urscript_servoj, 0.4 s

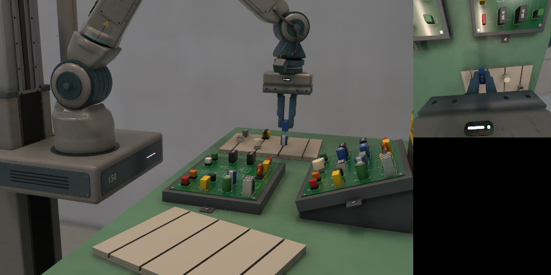R joints -4 26 18 105 -9 51 -65, 525 150 99, -1 1 -100, -100 -2 1, 13. Torso joints 440. Camera 699 -937 327, -32 92 -24, 94 33 1
servoj([-0.0614, 0.4595, 0.3124, 1.8254, -0.1633, 0.8860, -1.1422])
rq_move(226)
set_torso([0.440])

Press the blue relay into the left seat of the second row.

servoj([0.1272, 0.3454, 0.2992, 1.9999, -0.1238, 0.8198, -1.3403])
rq_move(255)
